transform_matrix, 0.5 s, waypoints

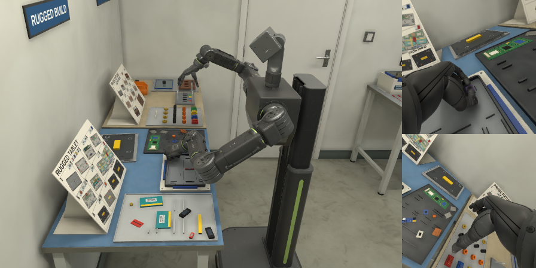R 394 -410 292, 0 0 -100, 100 0 0, 81, tips 13 -10 103, 18 89 104, 3 89 105, -11 90 102, -24 88 86. L 479 -104 19, 7 -40 -91, -100 0 -8, 5, tips 15 -26 91, 15 -50 92, 5 -37 56, -8 -35 50, -18 -34 45. Base. Camera 434 1302 875, -6 -89 -46, -100 5 3
right matrix: -0.001 1.000 -0.002 0.394 1.000 0.001 0.002 -0.410 0.002 -0.002 -1.000 0.292; gripper: 0.081; thumb: 0.013 -0.010 0.103; index: 0.018 0.089 0.104; middle: 0.003 0.089 0.105; ring: -0.011 0.090 0.102; little: -0.024 0.088 0.086
left matrix: -0.032 -0.997 0.071 0.479 -0.915 0.000 -0.404 -0.104 0.403 -0.077 -0.912 0.019; gripper: 0.005; thumb: 0.015 -0.026 0.091; index: 0.015 -0.050 0.092; middle: 0.005 -0.037 0.056; ring: -0.008 -0.035 0.050; little: -0.018 -0.034 0.045
base: 0.000 0.000 0.000

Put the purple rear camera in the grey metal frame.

right matrix: -0.001 1.000 -0.003 0.394 1.000 0.001 0.003 -0.410 0.003 -0.003 -1.000 0.292
left matrix: -0.022 -0.998 0.052 0.474 -0.907 -0.002 -0.422 -0.110 0.421 -0.056 -0.905 0.017; gripper: 0.000; thumb: 0.015 -0.030 0.089; index: 0.016 -0.046 0.090; ring: -0.008 -0.034 0.050; little: -0.017 -0.033 0.046
